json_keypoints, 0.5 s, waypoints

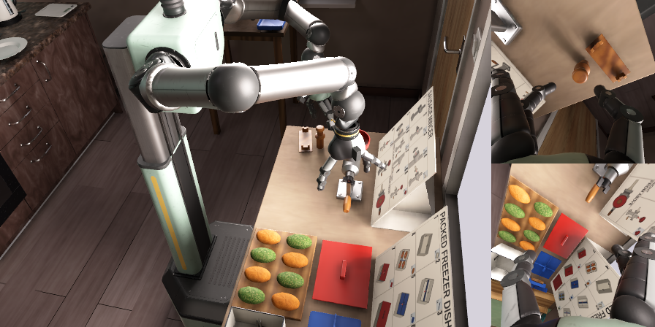R 556 -228 289, 0 -1 -100, 80 60 0, 123, tips 0 -71 145, 23 99 132, 0 69 147, -23 102 129. L 437 216 139, 15 -13 -98, -76 62 -20, 61, tips 0 43 145, 23 -98 133, 0 -35 147, -23 -103 129. Base. Camera 613 -1110 1154, -26 69 -67, 96 25 -11
{"right": {"points": [556.0, -227.3, 408.6, 499.3, -271.4, 288.9, 613.0, -185.4, 288.2], "thumb": [0.0, -70.9, 145.0], "index": [23.0, 99.4, 132.0], "middle": [0.0, 69.4, 147.0], "ring": [-23.0, 102.3, 129.3]}, "left": {"points": [418.5, 231.9, 256.3, 406.4, 240.9, 130.7, 467.7, 191.2, 147.1], "thumb": [0.0, 43.4, 145.4], "index": [23.0, -97.9, 133.3], "middle": [0.0, -34.9, 146.7], "ring": [-23.0, -102.6, 129.3]}, "base": [0.0, 0.0, 0.000]}

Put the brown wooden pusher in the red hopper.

{"right": {"points": [556.7, -260.6, 407.7, 498.9, -304.7, 288.7, 612.4, -218.9, 286.8], "thumb": [0.0, -70.3, 145.1], "index": [23.0, 102.3, 129.2], "middle": [0.0, 69.3, 147.1]}, "left": {"points": [429.5, 211.3, 253.0, 402.3, 234.2, 133.0, 457.9, 190.0, 133.0], "thumb": [0.0, 34.7, 145.3], "index": [23.0, -102.3, 128.9], "middle": [0.0, -32.8, 146.7], "ring": [-23.0, -102.2, 128.9]}}
